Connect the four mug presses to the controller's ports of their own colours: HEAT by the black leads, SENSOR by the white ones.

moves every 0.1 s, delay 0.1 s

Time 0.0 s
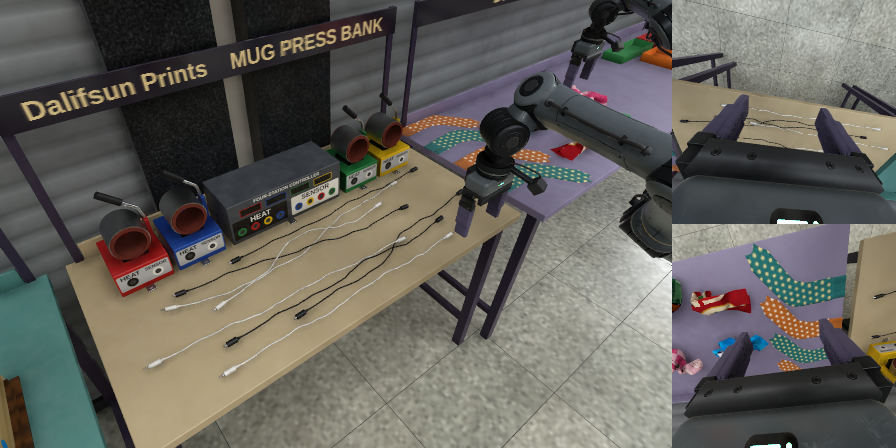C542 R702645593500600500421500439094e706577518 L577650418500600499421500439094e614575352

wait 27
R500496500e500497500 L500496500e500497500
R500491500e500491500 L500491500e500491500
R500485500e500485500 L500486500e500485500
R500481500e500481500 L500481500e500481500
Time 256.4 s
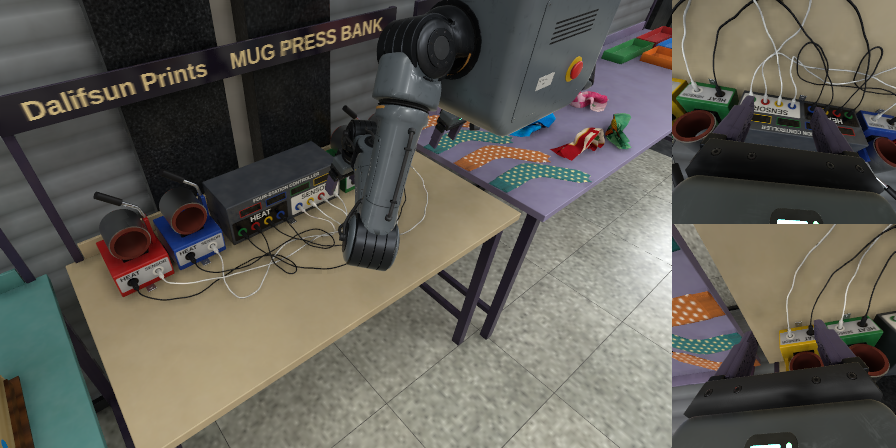C542 R590684560484596521421500439080e674620550 L505683496478593528421500439079e518637390

hold
hold
hold
hold
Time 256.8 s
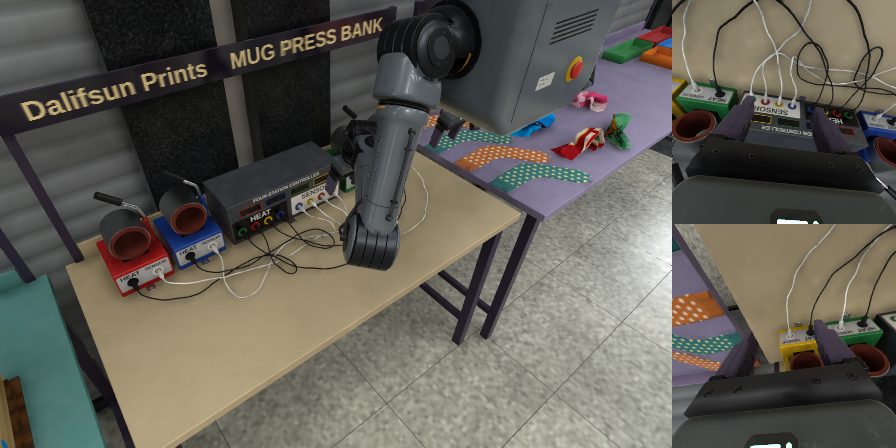C542 R590684560484596521421500439080e674620550 L505683496478593528421500439079e518637390

hold
hold
hold
hold
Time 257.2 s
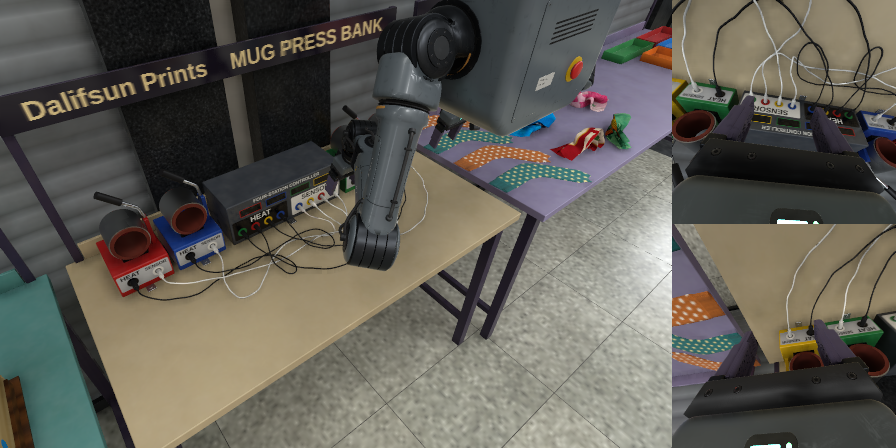C542 R590684560484596521421500439080e674620550 L505683496478593528421500439079e518637390

done
